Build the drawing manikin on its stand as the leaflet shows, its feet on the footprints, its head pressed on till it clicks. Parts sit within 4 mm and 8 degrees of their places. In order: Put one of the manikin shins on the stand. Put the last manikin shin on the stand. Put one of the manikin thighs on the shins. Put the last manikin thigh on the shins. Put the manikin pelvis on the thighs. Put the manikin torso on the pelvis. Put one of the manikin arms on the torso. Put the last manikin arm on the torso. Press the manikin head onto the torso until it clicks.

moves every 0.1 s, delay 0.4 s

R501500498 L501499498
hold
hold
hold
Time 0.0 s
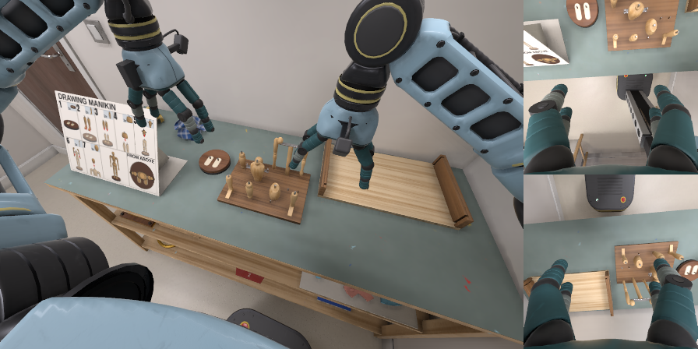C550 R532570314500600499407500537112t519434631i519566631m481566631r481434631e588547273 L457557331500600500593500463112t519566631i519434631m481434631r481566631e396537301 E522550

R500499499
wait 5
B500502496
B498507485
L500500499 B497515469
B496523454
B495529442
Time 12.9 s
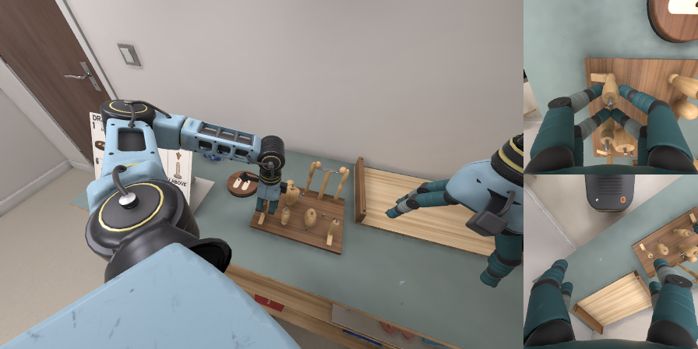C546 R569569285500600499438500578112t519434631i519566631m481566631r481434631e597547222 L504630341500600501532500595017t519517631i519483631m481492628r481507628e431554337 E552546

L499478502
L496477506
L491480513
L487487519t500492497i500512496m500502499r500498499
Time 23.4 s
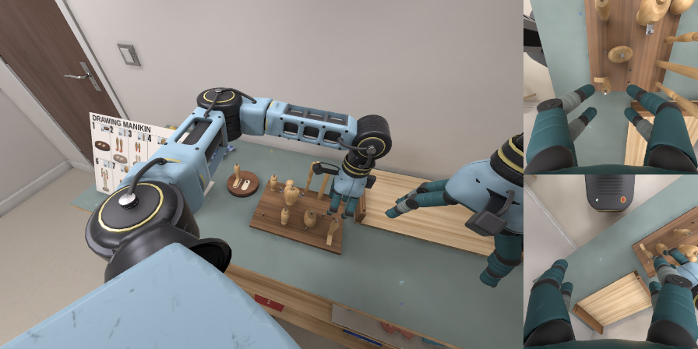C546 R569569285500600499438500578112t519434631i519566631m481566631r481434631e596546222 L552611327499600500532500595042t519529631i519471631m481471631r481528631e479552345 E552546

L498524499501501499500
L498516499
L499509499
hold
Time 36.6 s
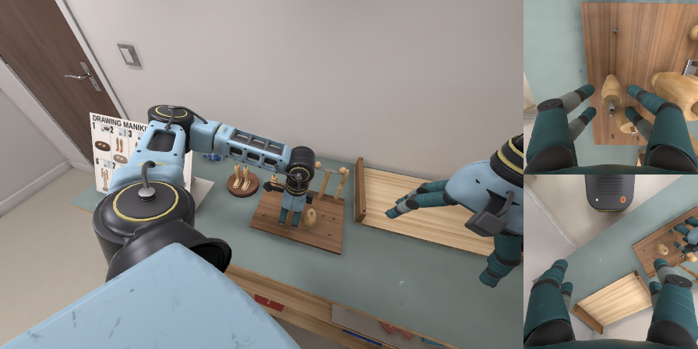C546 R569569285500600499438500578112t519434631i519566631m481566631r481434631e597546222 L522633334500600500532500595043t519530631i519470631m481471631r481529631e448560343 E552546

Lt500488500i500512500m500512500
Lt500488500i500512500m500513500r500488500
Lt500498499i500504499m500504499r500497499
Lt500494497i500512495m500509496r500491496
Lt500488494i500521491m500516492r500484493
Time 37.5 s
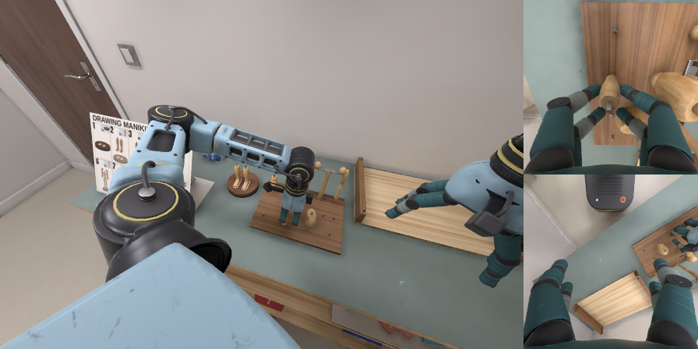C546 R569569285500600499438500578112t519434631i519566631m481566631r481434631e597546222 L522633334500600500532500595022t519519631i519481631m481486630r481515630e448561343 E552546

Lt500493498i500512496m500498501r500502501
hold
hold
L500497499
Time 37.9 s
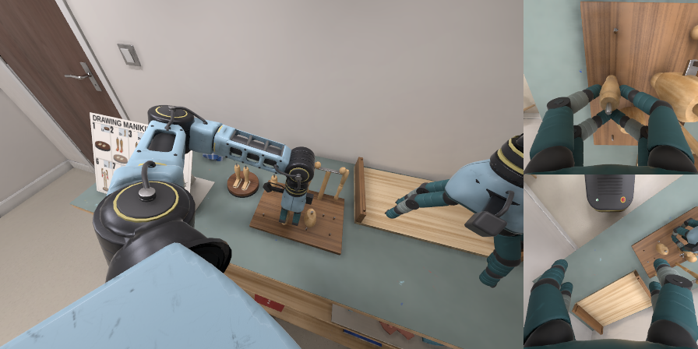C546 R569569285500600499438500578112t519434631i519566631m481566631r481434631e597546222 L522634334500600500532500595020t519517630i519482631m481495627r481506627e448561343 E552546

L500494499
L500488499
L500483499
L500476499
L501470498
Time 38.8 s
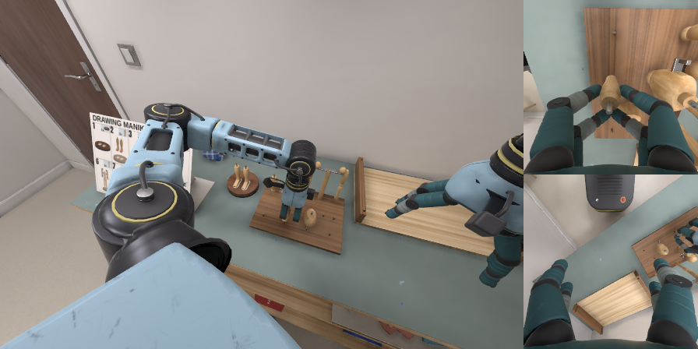C546 R569569285500600499438500578112t519434631i519566631m481566631r481434631e597546222 L522628334500600500532500595020t519518631i519481631m481493627r481508627e447559343 E552546

L489458513t500486495i500522491m500509496r500491496
L482464521t500485494i500524489m500510495r500490495
L476476529t500484493i500525488m500511494r500489494
L472486534500500501500
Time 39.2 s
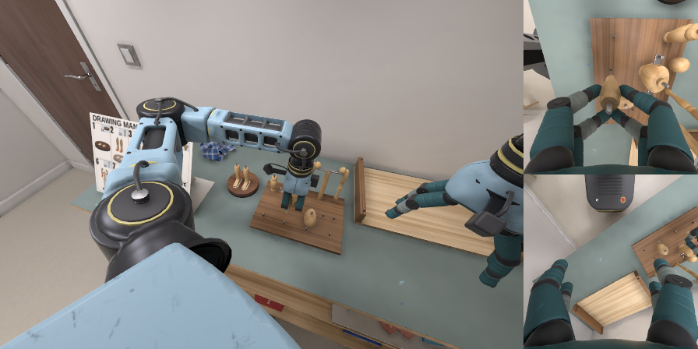C546 R569569285500600499438500578112t519434631i519566631m481566631r481434631e597546222 L522614334500600500532500595020t519517631i519481631m481494627r481507627e446556343 E552546

L469493538t500485494
L468496539t500490496i500518492m500504498r500496498
L469497539t500491497i500516494m500502499r500498499
L470498538t500489496i500518493m500504498r500496498
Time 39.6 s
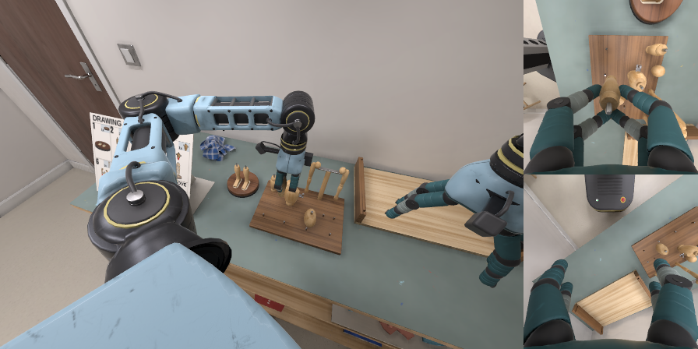C546 R569569285500600499438500578112t519434631i519566631m481566631r481434631e597546222 L517603340500600500532500595019t519517631i519482631m481495627r481506627e440553341 E552546

L470498538t500487496i500521492m500507497r500493497
L470499538t500486495i500523490m500509496r500491496
L471499538t500484494i500525489m500511494r500489494
L472499536
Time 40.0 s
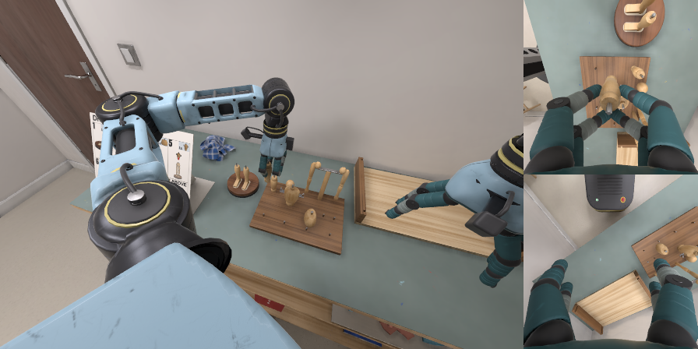C546 R569569285500600499438500578112t519434631i519566631m481566631r481434631e597546222 L506602355500600499532501595019t519517631i519482631m481494627r481507627e433552337 E552546

L474499533
L477500528t500485494
L483504520
L489509512
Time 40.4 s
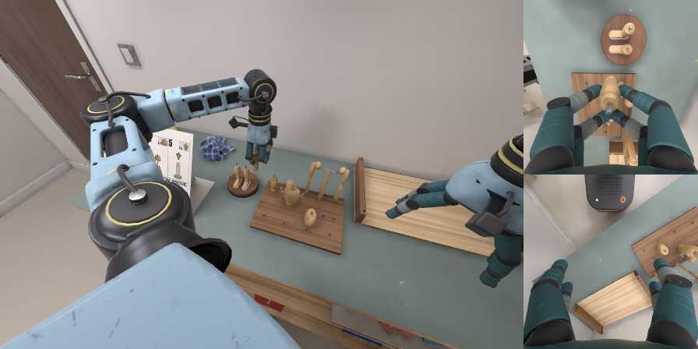C546 R569569285500600499438500578112t519434631i519566631m481566631r481434631e597546222 L496602368500600499532501595019t519517631i519482631m481495627r481506627e428551335 E552546

L494511505t500486495i500523490m500508496r500492496
L498509501t500491497i500516494m500501499r500498499
Lt500494498i500512496m500498501r500502501
hold
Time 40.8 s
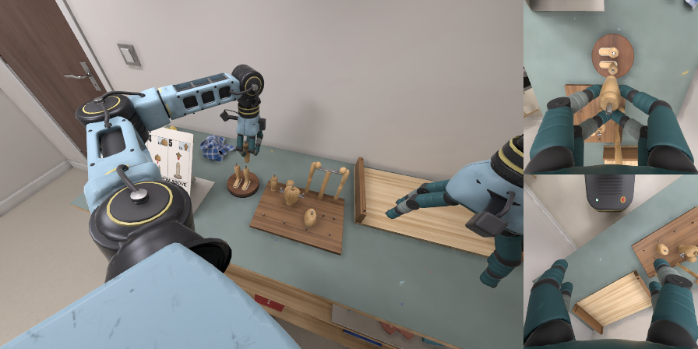C546 R569569285500600499438500578112t519434631i519566631m481566631r481434631e597546222 L489602377500600499532501595019t519517631i519482631m481495627r481506627e427551334 E552546

L500500498t500493498
hold
hold
hold
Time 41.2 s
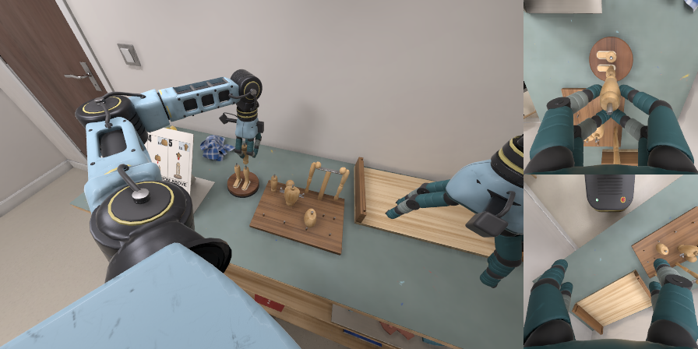C546 R569569285500600499438500578112t519434631i519566631m481566631r481434631e597546222 L488605378499600500532500595020t519518631i519482631m481493627r481508627e426551333 E552546

L499500498
L498502498
L498503498
L499503498
L500503498
L500503498
L500503498
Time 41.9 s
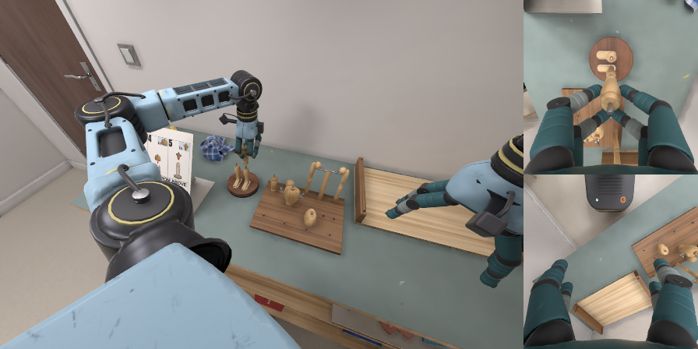C546 R569569285500600499438500578112t519434631i519566631m481566631r481434631e597546222 L488606378499600500532500595020t519518631i519482631m481493628r481508628e426551333 E552546

L500503498
L500504499
L500504499
L500503499
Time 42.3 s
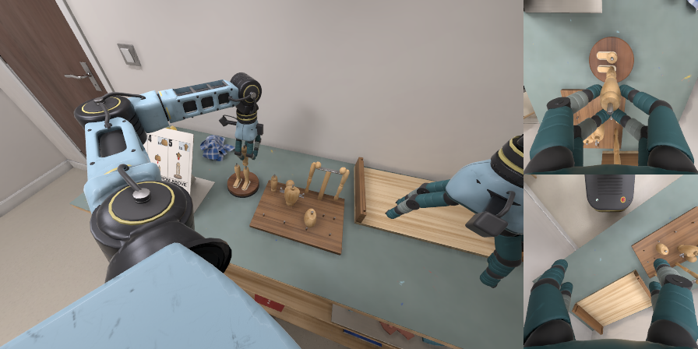C546 R569569285500600499438500578112t519434631i519566631m481566631r481434631e597546222 L488607378499600500532500595020t519518631i519482631m481493628r481508628e426551333 E552546

L500503499
L500503498
L499503498
L499503498
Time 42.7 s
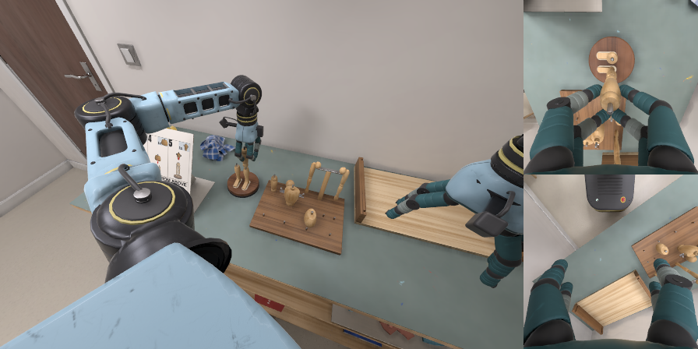C546 R569569285500600499438500578112t519434631i519566631m481566631r481434631e597546222 L488609378499600500532500595020t519518631i519482631m481493628r481508628e426551333 E552546

L500503498
L500503498
L501503498
L500503498
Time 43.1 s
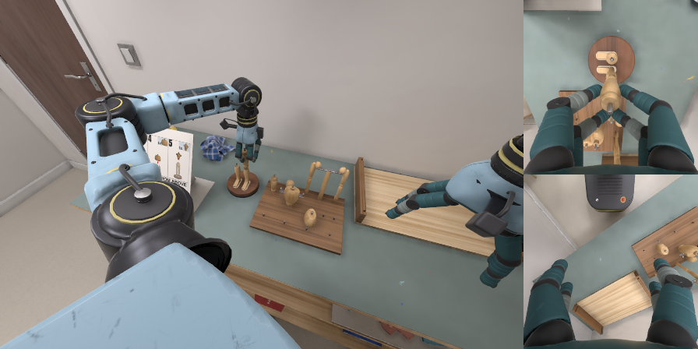C546 R569569285500600499438500578112t519434631i519566631m481566631r481434631e597546222 L488610378499600500532500595020t519518631i519482631m481493628r481508628e426552333 E552546

L500502498
hold
Lt500491497i500514495m500503499r500497499
L500499499t500489496i500517494m500505498r500495498
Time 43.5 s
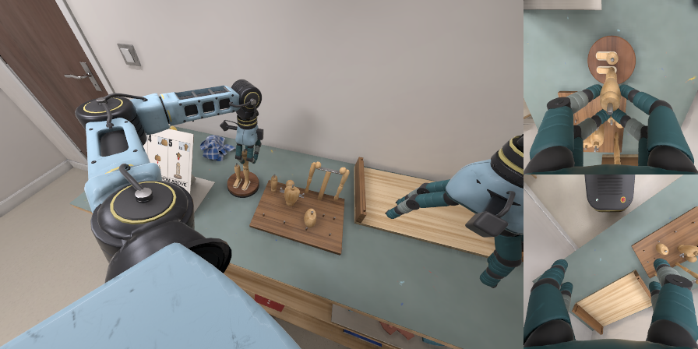C546 R569569285500600499438500578112t519434631i519566631m481566631r481434631e597546222 L488611378499600500532500595020t519518631i519482631m481493628r481508628e426552333 E552546

Lt500488496i500518493m500506497r500494497
hold
hold
hold
hold
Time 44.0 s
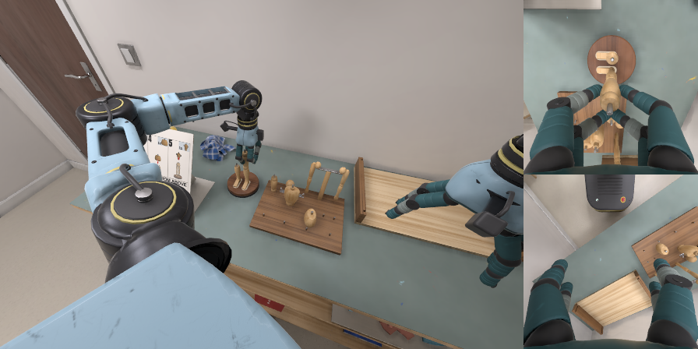C546 R569570285500600499438500578112t519434631i519566631m481566631r481434631e597546222 L488612378499600500532500595019t519517631i519482631m481494627r481507627e426552333 E552546

Lt500492497i500514495m500503498r500496498
Lt500497499i500505498m500501499r500499499
Lt500501500i500499500m500499500r500501500
Lt500503500i500497500m500497500r500503500
Lt500505500i500495500m500495501r500505501
Lt500512500i500487500m500483503r500516503
Lt500509500i500491500m500482503r500517503
Li500495500m500484503r500515503
Lt500501500
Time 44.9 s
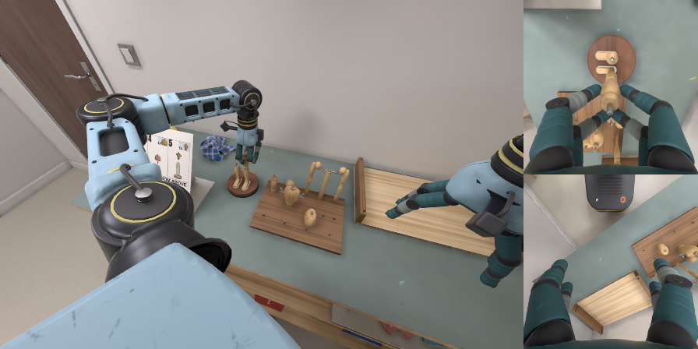C546 R569569285500600499438500578112t519434631i519566631m481566631r481434631e597546222 L488612378499600500532500595023t519519631i519480631m481493627r481508627e426552333 E552546

Lm500495501r500505501
hold
Lm500498500r500502500
hold
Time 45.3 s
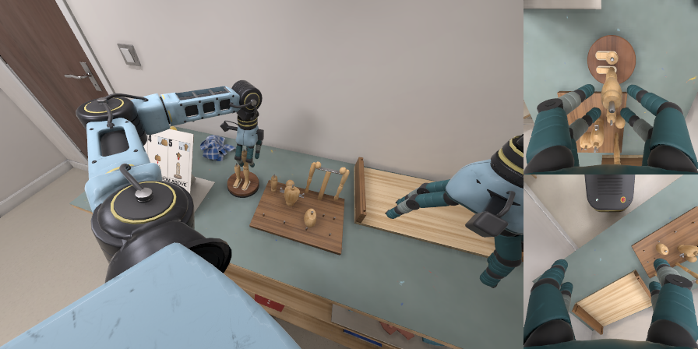C546 R569569285500600499438500578112t519434631i519566631m481566631r481434631e597546222 L488612378499600500532500595043t519530631i519470631m481476630r481524630e426552333 E552546

L500499498
L501499498
L504498497
L507497496500501500500
L510496495500502500500
L513495495500505500500
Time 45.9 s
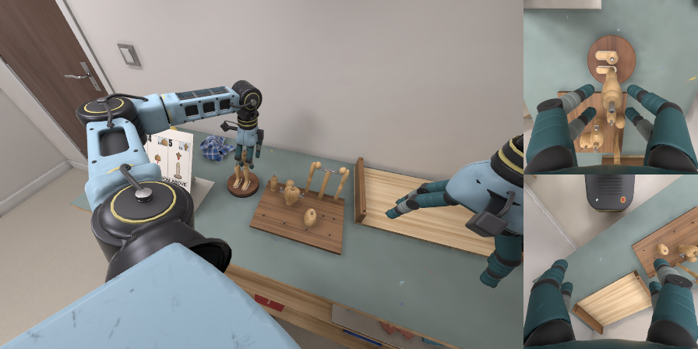C546 R569569285500600499438500578112t519434631i519566631m481566631r481434631e597546222 L488612378499600500532500595043t519530631i519470631m481471631r481529631e426552333 E552546

L516494494500510500500
L519494494500516500500
L521495494500520500500
L523496495500522500500
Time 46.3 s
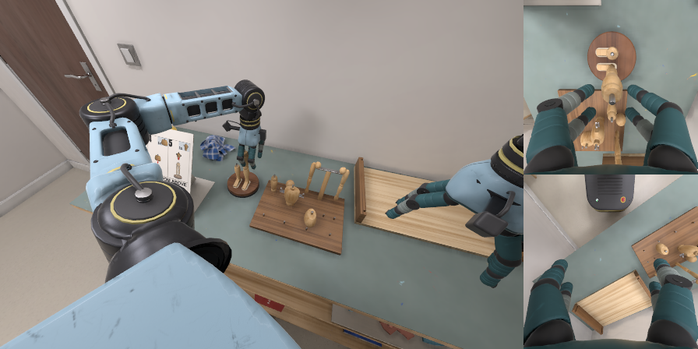C546 R569569285500600499438500578112t519434631i519566631m481566631r481434631e597546222 L490611377499600500533500594043t519530631i519470631m481470631r481529631e427552334 E552546

L524498497500523499500
L524500498501523499500
L521506499501523499500
L517512498501523500500
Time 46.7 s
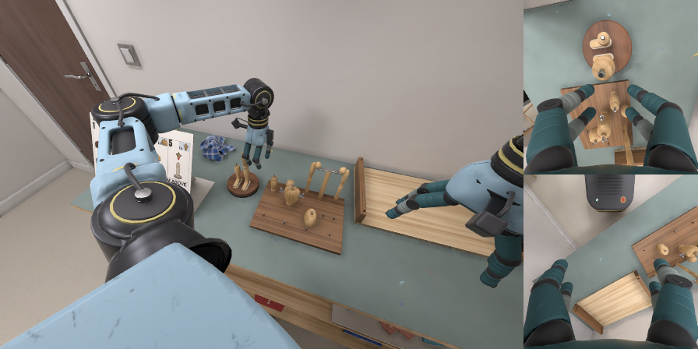C546 R569569285500600499438500578112t519434631i519566631m481566631r481434631e597546222 L497610376499600500549501587043t519530631i519470631m481470631r481530631e431553336 E552546

L512518498500523500500
L507521498500522500500
L503523498500516499500
L500524498
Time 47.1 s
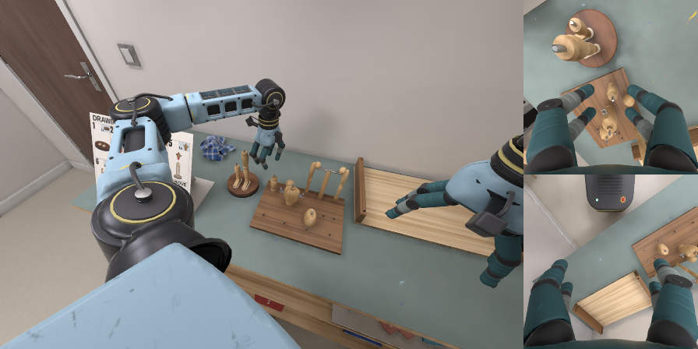C546 R569569285500600499438500578112t519434631i519566631m481566631r481434631e597546222 L504610375500600500570500571043t519530631i519470631m481470631r481530631e436554339 E552546

L499524498
L499523498501501500500
L500522498
L500522498
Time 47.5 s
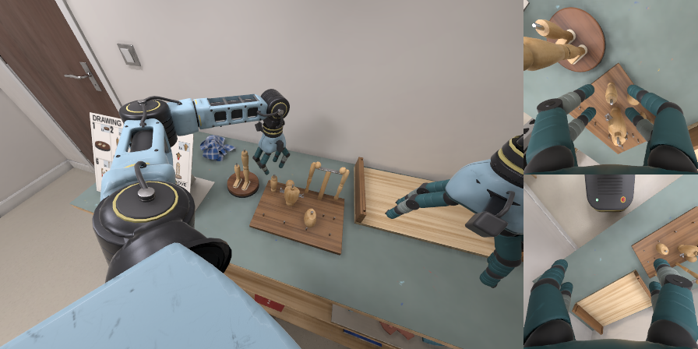C546 R569569285500600499438500578112t519434631i519566631m481566631r481434631e597546222 L507618375500600500585500553043t519530631i519470631m481470631r481530631e439556340 E552546

L500520499
L499517499
L499513499
L499510499
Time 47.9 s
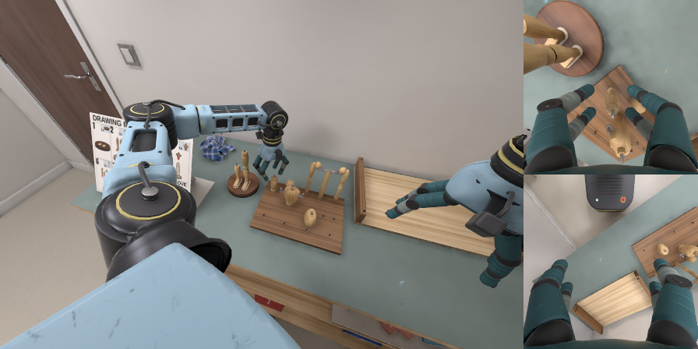C546 R569569285500600499438500578112t519434631i519566631m481566631r481434631e597546222 L507626375499600500586500552043t519530631i519470631m481470631r481530631e440557341 E552546

L499507498
L499505498
hold
hold
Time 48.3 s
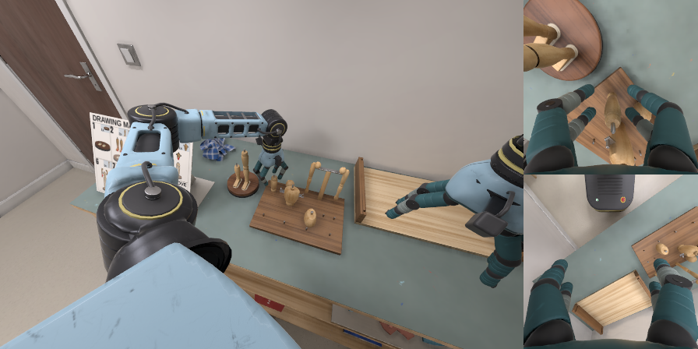C546 R569569285500600499438500578112t519434631i519566631m481566631r481434631e597546222 L507632375500600500586500552043t519530631i519470631m481470631r481530631e440559341 E552546

hold
hold
L502499499
L503499499
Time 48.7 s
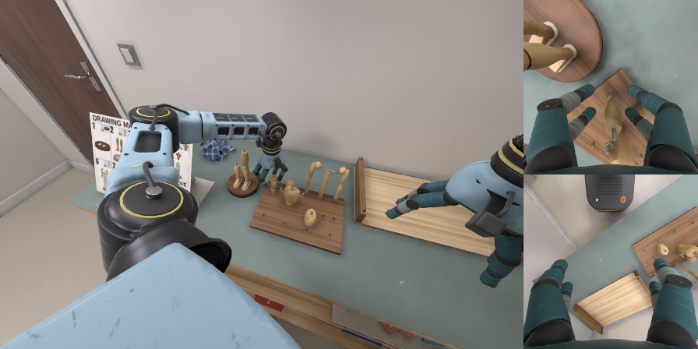C546 R569569285500600499438500578112t519434631i519566631m481566631r481434631e597546222 L506634375500600501586500552043t519530631i519470631m481470631r481530631e441559341 E552546

L504499499
hold
hold
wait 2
Lm500504501r500496501
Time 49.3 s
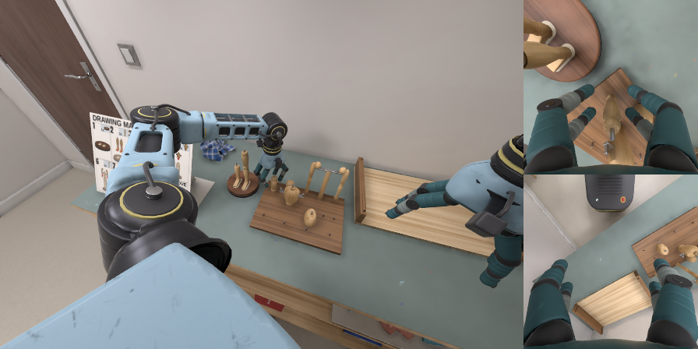C546 R569569285500600499438500578112t519434631i519566631m481566631r481434631e597546222 L507634375500600501586500552043t519530631i519470631m481470631r481530631e441560341 E552546

Lm500505501r500495501
Lm500505501r500495501
Lm500506500r500494500
Lm500507500r500493500
Lm500507499r500493499
Lm500507499r500493499
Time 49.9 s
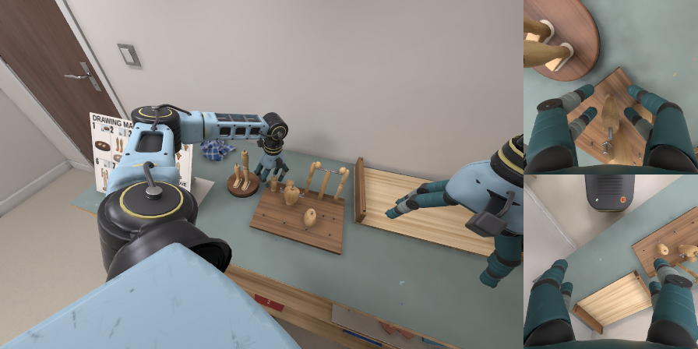C546 R569569285500600499438500578112t519434631i519566631m481566631r481434631e597546222 L508634375500600501586500552043t519530631i519470631m481473632r481527632e442560341 E552546

Lm500507499r500493499
Lm500507499r500493498
hold
hold
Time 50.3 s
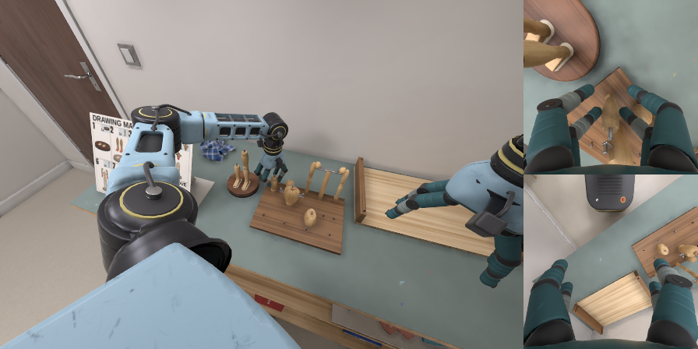C546 R569569285500600499438500578112t519434631i519566631m481566631r481434631e597546222 L508634375500600501586500552043t519530631i519470631m481480632r481520632e441560341 E552546

L499497499
L499494499
L499489499r500494499
L500484499
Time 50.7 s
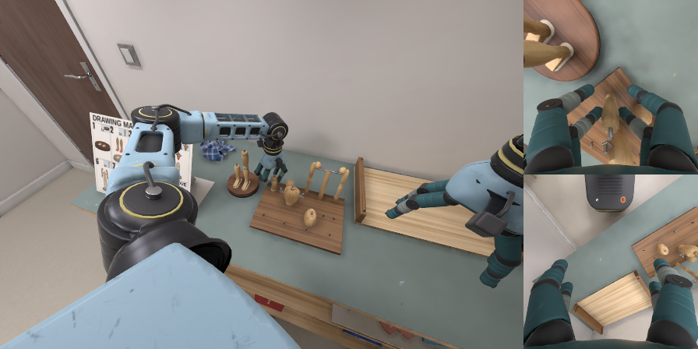C546 R569569285500600499438500578112t519434631i519566631m481566631r481434631e597546222 L508634375500600501586500552043t519530631i519470631m481481632r481518632e441560341 E552546

L500478499
L499471499
L499464499
L500459499
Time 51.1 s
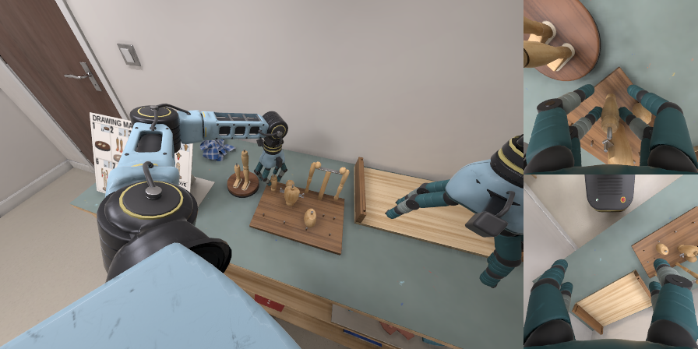C546 R569569285500600499438500578112t519434631i519566631m481566631r481434631e597546222 L507632375500600501586500552043t519530631i519470631m481481632r481518632e441559341 E552546

L501453500
L501449500
L501447499499497500500
L500448499499493500500
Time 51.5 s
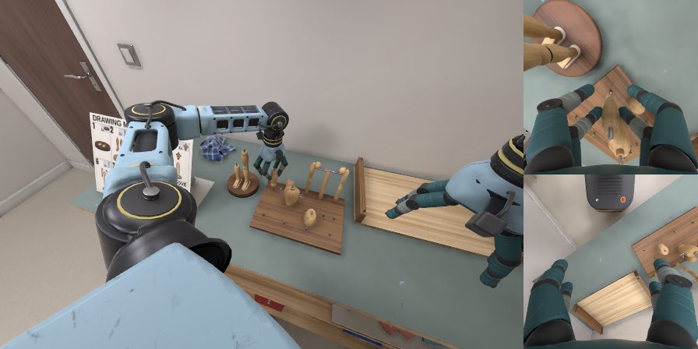C546 R569569285500600499438500578112t519434631i519566631m481566631r481434631e597546222 L507624375500600501586500552043t519530631i519470631m481481632r481519632e440557341 E552546

L498449499499487500500
L495450499500482500500
L486453502500478501500
L477459505500476501500
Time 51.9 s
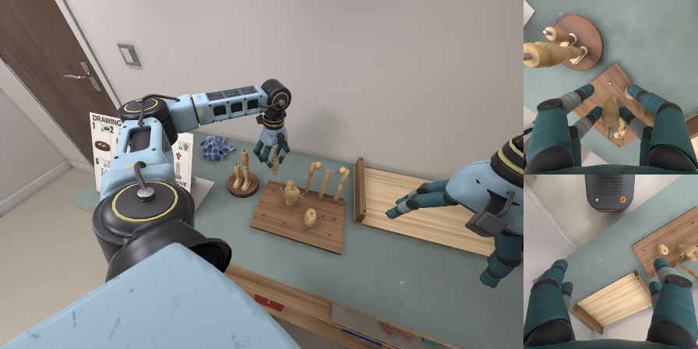C546 R569569285500600499438500578112t519434631i519566631m481566631r481434631e597546222 L508608376500600501585499552043t519530631i519470631m481481632r481519632e439555341 E552546

L466471508500475501500
L458483509500476500500
L454493509500476500500
L452497509500476500500
